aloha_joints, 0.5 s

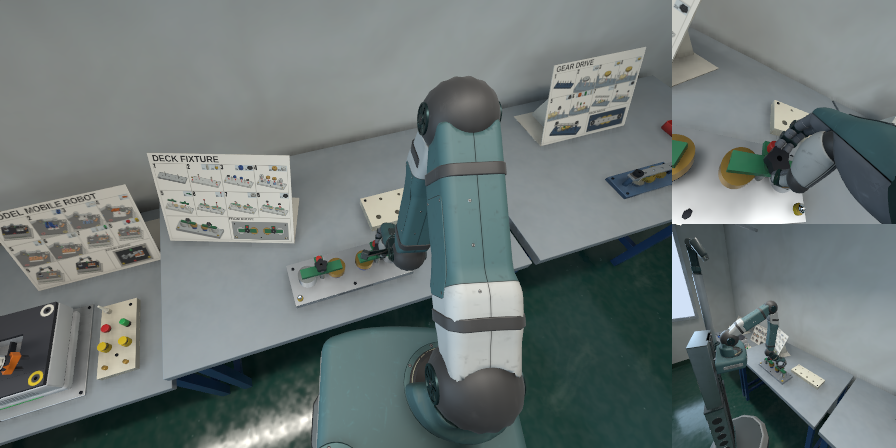R joints -5 53 137 -48 15, 452 60 112, 3 16 -99, 99 -11 1, 29, tips 7 24 123, 23 67 125, 7 68 125. Torso joints 860. Base. Head 2 58. Camera 9 175 948, 53 2 -85, 3 -100 0
[-0.094, 0.917, 2.384, -0.832, 0.257, 0.30, 0.007, 0.024, 0.123, 0.023, 0.067, 0.125, 0.007, 0.068, 0.125, 0.860, 0.000, 0.000, 0.000, 0.032, 1.013]

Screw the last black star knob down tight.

[-0.148, 0.627, 2.500, -0.641, 0.138, 0.61, 0.011, 0.005, 0.124, 0.024, 0.088, 0.125, 0.007, 0.087, 0.125, 0.860, 0.000, 0.000, 0.000, 0.032, 1.011]
